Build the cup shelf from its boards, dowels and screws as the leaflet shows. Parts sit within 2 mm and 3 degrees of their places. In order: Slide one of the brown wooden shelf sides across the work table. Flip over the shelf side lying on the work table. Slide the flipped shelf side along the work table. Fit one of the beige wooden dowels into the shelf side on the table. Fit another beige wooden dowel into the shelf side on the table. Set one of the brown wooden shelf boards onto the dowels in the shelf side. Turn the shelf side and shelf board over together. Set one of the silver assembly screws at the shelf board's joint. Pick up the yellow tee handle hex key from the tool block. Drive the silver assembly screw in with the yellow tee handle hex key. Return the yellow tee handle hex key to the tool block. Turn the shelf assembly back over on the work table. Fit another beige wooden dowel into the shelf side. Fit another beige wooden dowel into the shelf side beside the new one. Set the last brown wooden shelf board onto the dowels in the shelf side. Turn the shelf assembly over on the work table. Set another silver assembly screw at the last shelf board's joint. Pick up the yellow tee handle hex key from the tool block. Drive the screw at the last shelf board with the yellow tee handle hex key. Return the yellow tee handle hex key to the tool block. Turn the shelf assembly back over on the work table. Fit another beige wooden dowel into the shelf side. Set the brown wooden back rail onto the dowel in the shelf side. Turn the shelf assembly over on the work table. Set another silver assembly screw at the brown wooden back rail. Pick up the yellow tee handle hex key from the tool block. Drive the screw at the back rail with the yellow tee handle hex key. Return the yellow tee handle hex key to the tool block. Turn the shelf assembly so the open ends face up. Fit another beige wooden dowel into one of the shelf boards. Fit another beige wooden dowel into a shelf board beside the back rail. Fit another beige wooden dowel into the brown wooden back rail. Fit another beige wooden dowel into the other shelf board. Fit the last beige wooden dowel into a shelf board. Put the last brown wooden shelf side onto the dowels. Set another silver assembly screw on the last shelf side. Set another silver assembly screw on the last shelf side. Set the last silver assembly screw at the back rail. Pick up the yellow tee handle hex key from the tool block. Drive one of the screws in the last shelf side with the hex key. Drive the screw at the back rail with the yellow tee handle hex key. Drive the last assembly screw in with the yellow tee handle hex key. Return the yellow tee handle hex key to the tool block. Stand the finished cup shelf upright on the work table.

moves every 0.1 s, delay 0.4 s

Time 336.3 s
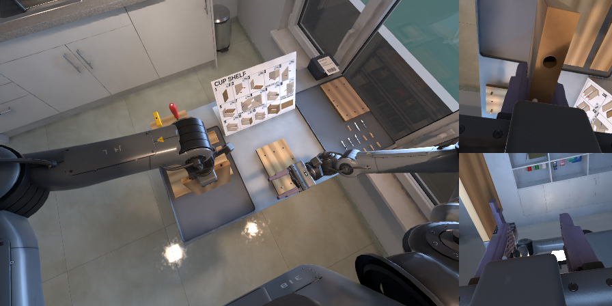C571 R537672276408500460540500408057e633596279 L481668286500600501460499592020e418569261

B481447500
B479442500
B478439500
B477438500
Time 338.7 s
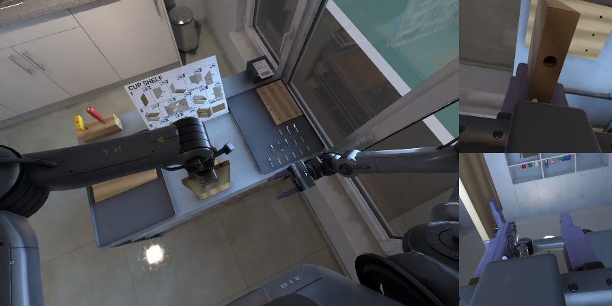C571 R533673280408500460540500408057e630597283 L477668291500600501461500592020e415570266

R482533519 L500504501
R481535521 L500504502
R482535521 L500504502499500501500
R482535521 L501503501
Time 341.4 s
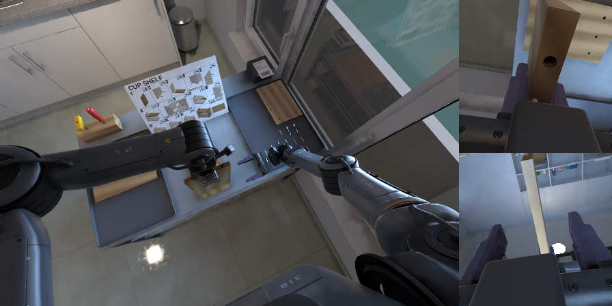C571 R510717306408500460540500408076e574638284 L478675292500600500461500592020e417574266

hold
hold
L500499500
L500500500
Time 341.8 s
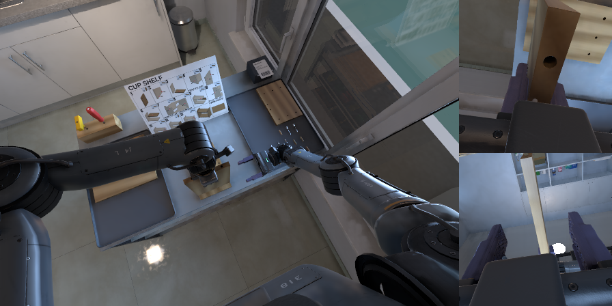C571 R510717306408500460540500408076e574638284 L477676291500600500461500592020e417574266

hold
L500500501
hold
L500500500
hold
L500500499
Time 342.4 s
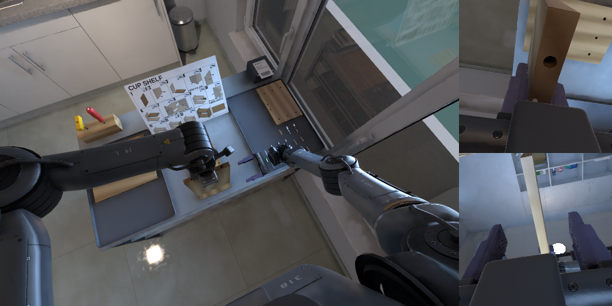C571 R510717306408500460540500408076e574638284 L477676291500600500461500592020e417574266

hold
L500501500
hold
L499502500
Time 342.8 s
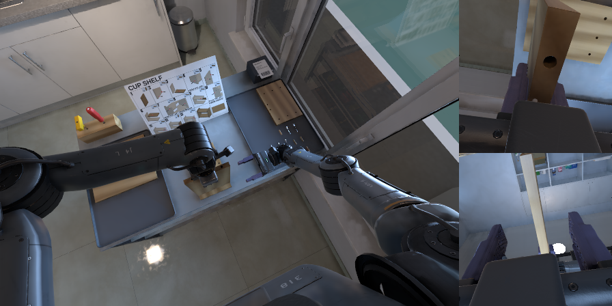C571 R510717306408500460540500408076e574638284 L477676291500600500461500592020e417575266

hold
L499503500
hold
L500498500
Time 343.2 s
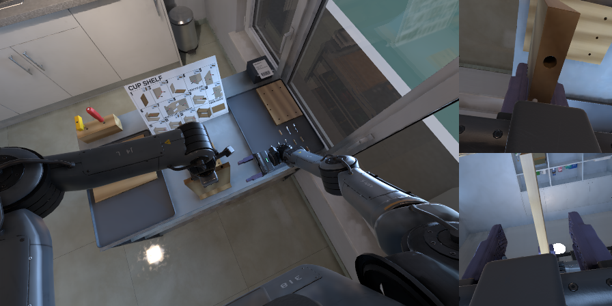C571 R510717306408500460540500408076e574638284 L477677291500600500461500592020e417575266

hold
L499498500
hold
hold
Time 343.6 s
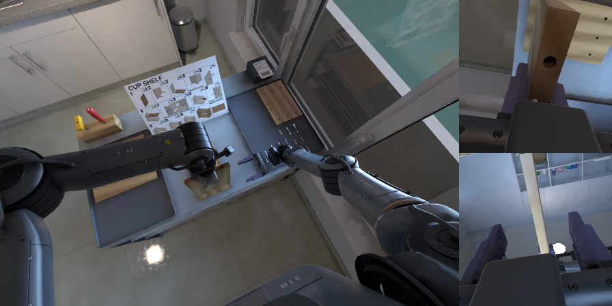C571 R510717306408500460540500408076e574638284 L477677292500600500461500592020e417575266

hold
L500499501
L499502501
L500505500
L500508499
L499509499
L499510499
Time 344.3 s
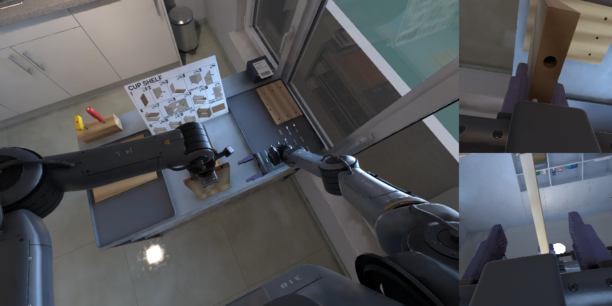C571 R510717306408500460540500408076e574638284 L477677291500600500461500592020e417575266

L499511499
hold
L499511499
hold
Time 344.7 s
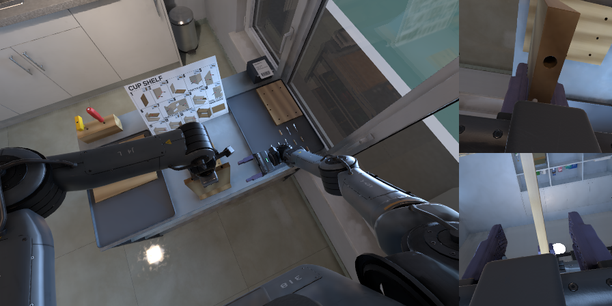C571 R510717306408500460540500408076e574638284 L477678292500600499461500592020e417576266

L499511499
L499512499
hold
hold
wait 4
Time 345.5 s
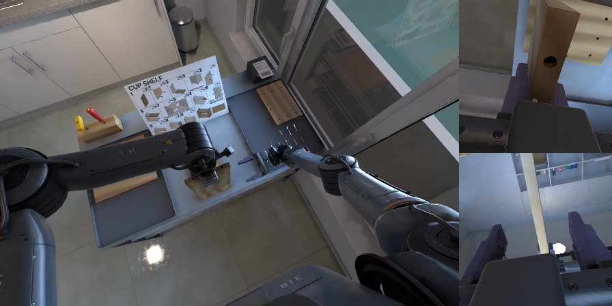C571 R510717306408500460540500408076e574638284 L477678292500600499461501592020e417576266

L499512498
L499513498
L499514497
hold
L499514496500499500500
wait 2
L499515497
hold
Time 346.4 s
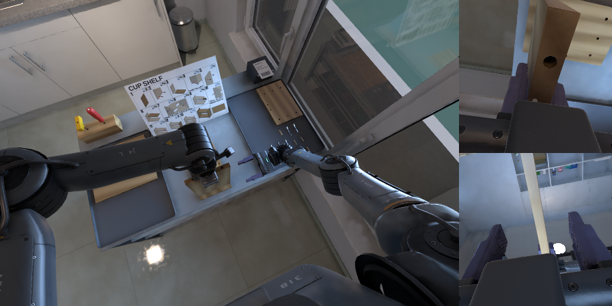C571 R510717306408500460540501408076e574638284 L477678291500600500461500592020e417576266

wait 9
L499515496
hold
L499516495
hold
L500516494
L500516494500500500500
hold
L499516494
L499517494
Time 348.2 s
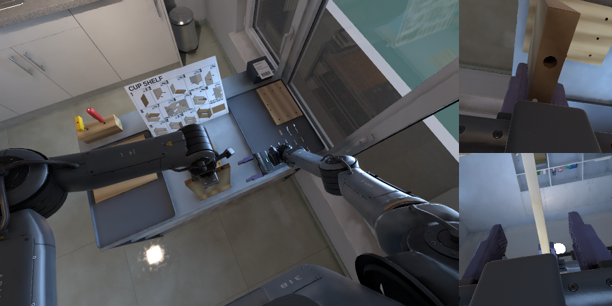C571 R510717306408500460540501408076e574638284 L477679291500600500461500592020e417576266

hold
hold
L500516494
hold
hold
L499517494
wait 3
R497498496500500500467
R493494495
R488489492
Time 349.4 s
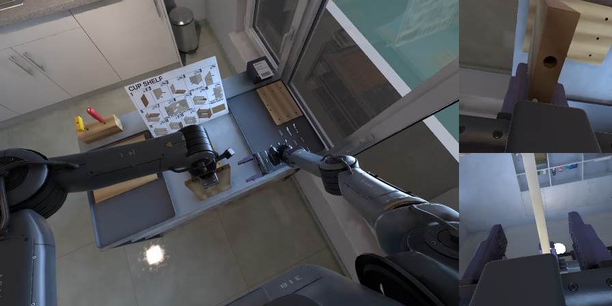C571 R510717306408500460540501408076e574638284 L478679291500600500461499592020e417577266

R482484489
R476478486500501500500
R473475486
R474479486
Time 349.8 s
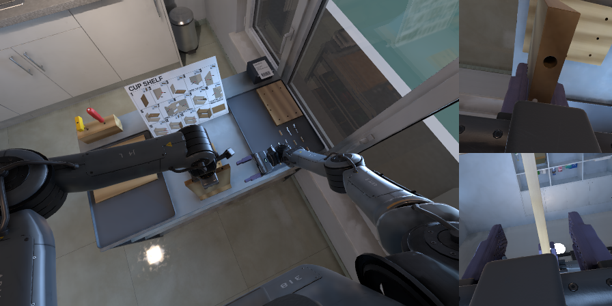C571 R507715305408500460540501408076e577637285 L478679291500600500461499592020e417577266

R475485486
R476490487
R478495489
R481499490
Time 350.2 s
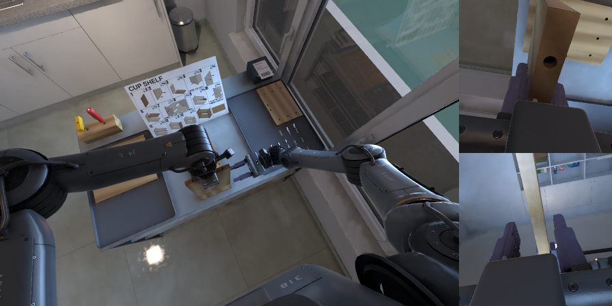C571 R496705300408500461539501408043e588631289 L478679291500600500461499592020e417577266

R483500490
R485501491
R487501493
R492501494
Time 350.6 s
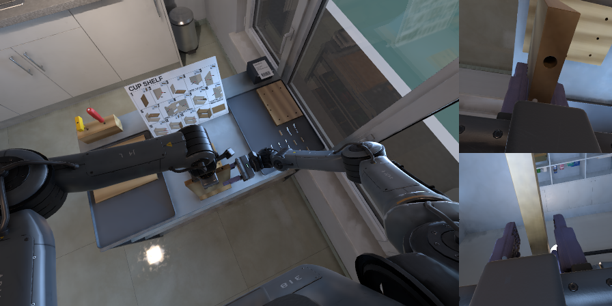C571 R485701296408500461539501408043e587630290 L478679291500600500461499592020e417577266

R496501495
R499501497
hold
hold
